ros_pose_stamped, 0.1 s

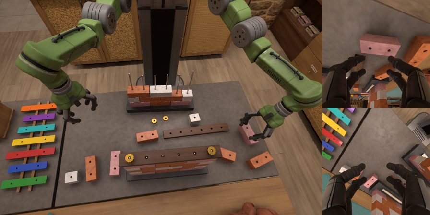R 563 -330 222, 0 0 -100, -70 71 0, 48, tips 18 -32 147, 18 32 146, -18 33 147, -18 -32 147. L 610 351 78, 15 -42 -90, 94 34 0, 51, tips 18 34 147, 18 -34 146, -18 -34 147, -18 34 147. Base. Camera 863 -71 782, -48 5 -88, 5 100 2
right_pose: {position: {x: 0.5628, y: -0.3304, z: 0.2215}, orientation: {x: -0.381, y: 0.924, z: 0.002, w: 0.000}}
right_gripper: {position: 0.0481}
right_thumb: {thumb_x: 0.0182, thumb_y: -0.0323, thumb_z: 0.1469}
right_index: {index_x: 0.0184, index_y: 0.0318, index_z: 0.1461}
right_middle: {middle_x: -0.0184, middle_y: 0.0328, middle_z: 0.1469}
right_ring: {ring_x: -0.0184, ring_y: -0.0322, ring_z: 0.1470}
left_pose: {position: {x: 0.6101, y: 0.3506, z: 0.0783}, orientation: {x: 0.560, y: 0.796, z: -0.130, w: 0.188}}
left_gripper: {position: 0.0513}
left_thumb: {thumb_x: 0.0185, thumb_y: 0.0336, thumb_z: 0.1469}
left_index: {index_x: 0.0184, index_y: -0.0338, index_z: 0.1465}
left_middle: {middle_x: -0.0184, middle_y: -0.0337, middle_z: 0.1467}
left_ring: {ring_x: -0.0184, ring_y: 0.0343, ring_z: 0.1468}
base: {forward: 0.0000, left: 0.0000, turn_left: 0.000}

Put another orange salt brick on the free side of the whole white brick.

right_pose: {position: {x: 0.5627, y: -0.3297, z: 0.2218}, orientation: {x: -0.381, y: 0.924, z: 0.001, w: 0.000}}
right_gripper: {position: 0.0483}
right_index: {index_x: 0.0184, index_y: 0.0315, index_z: 0.1461}
right_middle: {middle_x: -0.0184, middle_y: 0.0327, middle_z: 0.1470}
right_ring: {ring_x: -0.0184, ring_y: -0.0319, ring_z: 0.1465}
left_pose: {position: {x: 0.6098, y: 0.3513, z: 0.0778}, orientation: {x: 0.560, y: 0.796, z: -0.131, w: 0.187}}
left_gripper: {position: 0.0519}
left_thumb: {thumb_x: 0.0184, thumb_y: 0.0338, thumb_z: 0.1469}
left_index: {index_x: 0.0184, index_y: -0.0344, index_z: 0.1467}
left_middle: {middle_x: -0.0184, middle_y: -0.0342, middle_z: 0.1472}
left_ring: {ring_x: -0.0184, ring_y: 0.0342, ring_z: 0.1469}
base: {forward: 0.0418, left: 0.0254, turn_left: 0.000}
